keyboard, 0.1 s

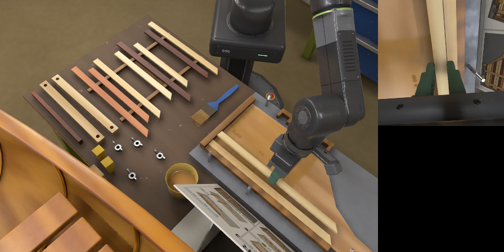R 228 780 341, -16 98 -15, -68 -22 -70, 18. Base. Camera 846, 2 85 53, 100 -2 0

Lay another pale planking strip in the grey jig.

> x18
